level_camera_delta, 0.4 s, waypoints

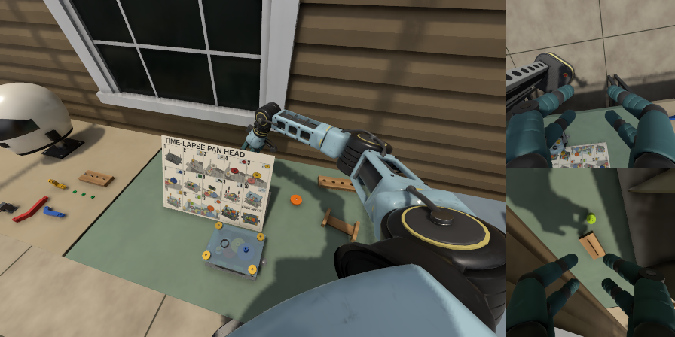R -8 533 574, -26 94 21, -64 -1 -77, 30, tips 19 -23 131, 19 23 132, -19 23 131, -19 -23 131. L -500 305 -156, 0 100 0, -91 0 42, 40, tips 19 28 131, 19 -28 131, -19 -28 131, -19 27 131. Base. Head -30 48. Camera 676, 0 74 67, 100 0 0

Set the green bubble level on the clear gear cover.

R501618497500500500499t500500500i500500500m500500500r500501500 L500500500500500500501t500500500i500500500m500500500r500501500 B500500500
